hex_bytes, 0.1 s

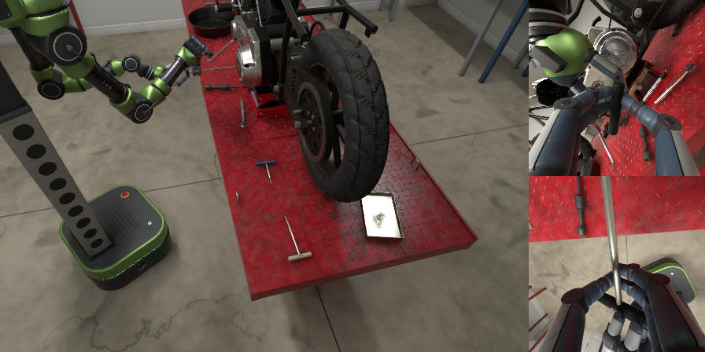R -299 940 1450, -6 97 25, 24 26 -94, 0, tips 0 -4 143, 12 3 145, -12 2 145. L -341 924 1418, 97 0 25, 9 93 -37, 10, tips 0 14 144, 12 -13 146, -12 -14 146. Base. Camera 1906, 2 76 65, 100 -2 0

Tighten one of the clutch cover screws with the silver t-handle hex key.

800800800800800800FFF80080080080080080080080080080280C8008028028A7FFF800800800800800800800800800800800800
